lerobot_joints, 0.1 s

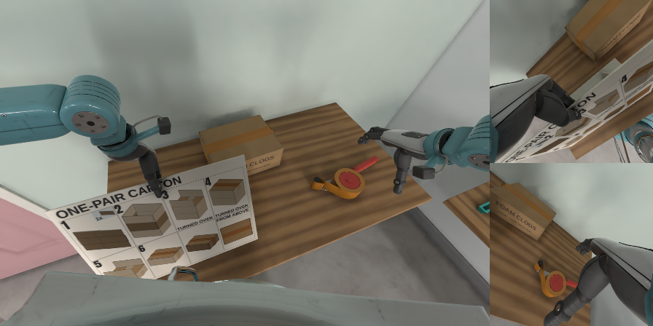R joints 87 79 -99 126 54 -50 45, 419 -306 1084, 0 0 -100, 97 26 0, 96, tips 15 -29 113, 21 122 114, 4 123 115. L joints 86 62 -92 131 80 -87 97, 310 218 1087, -51 -25 -82, -74 -37 57, 0, tips 15 -37 124, 21 -48 125, 5 -49 125. Torso joints 450. Base. Head 4 54. Camera 102 5 1497, 59 4 -81, 7 -100 0
{"right_j1.pos": 86.7, "right_j2.pos": 79.1, "right_j3.pos": -99.2, "right_j4.pos": 126.3, "right_j5.pos": 54.3, "right_j6.pos": -49.5, "right_j7.pos": 45.1, "right_grip.pos": 100, "right_thumb_x.pos": 15.5, "right_thumb_y.pos": -29.3, "right_thumb_z.pos": 113.2, "right_index_x.pos": 21.0, "right_index_y.pos": 122.1, "right_index_z.pos": 113.6, "right_middle_x.pos": 4.3, "right_middle_y.pos": 123.0, "right_middle_z.pos": 114.6, "left_j1.pos": 85.9, "left_j2.pos": 61.6, "left_j3.pos": -92.2, "left_j4.pos": 131.0, "left_j5.pos": 80.1, "left_j6.pos": -86.7, "left_j7.pos": 96.5, "left_grip.pos": 0, "left_thumb_x.pos": 15.0, "left_thumb_y.pos": -37.1, "left_thumb_z.pos": 124.3, "left_index_x.pos": 20.8, "left_index_y.pos": -48.5, "left_index_z.pos": 125.0, "left_middle_x.pos": 4.7, "left_middle_y.pos": -49.5, "left_middle_z.pos": 125.1, "t1.pos": 450.0, "forward.pos": 0.0, "left.pos": 0.0, "turn_left.pos": 0.0, "pan.pos": 4.0, "tilt.pos": 54.0}

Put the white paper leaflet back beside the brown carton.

{"right_j1.pos": 86.8, "right_j2.pos": 79.3, "right_j3.pos": -99.1, "right_j4.pos": 126.4, "right_j5.pos": 54.6, "right_j6.pos": -49.6, "right_j7.pos": 44.9, "right_grip.pos": 100, "right_thumb_x.pos": 15.9, "right_thumb_y.pos": -30.1, "right_thumb_z.pos": 113.0, "right_index_x.pos": 21.0, "right_index_y.pos": 122.1, "right_index_z.pos": 113.7, "right_middle_x.pos": 4.3, "right_middle_y.pos": 122.6, "right_middle_z.pos": 114.2, "left_j1.pos": 86.9, "left_j2.pos": 51.1, "left_j3.pos": -92.8, "left_j4.pos": 126.2, "left_j5.pos": 80.8, "left_j6.pos": -86.8, "left_j7.pos": 103.0, "left_grip.pos": 1, "left_thumb_x.pos": 20.8, "left_thumb_y.pos": -73.1, "left_thumb_z.pos": 105.3, "left_index_x.pos": 17.7, "left_index_y.pos": -25.2, "left_index_z.pos": 112.1, "left_middle_x.pos": 5.0, "left_middle_y.pos": -37.3, "left_middle_z.pos": 118.3, "t1.pos": 448.9, "forward.pos": 0.0, "left.pos": 0.0, "turn_left.pos": 0.0, "pan.pos": 3.9, "tilt.pos": 54.0}
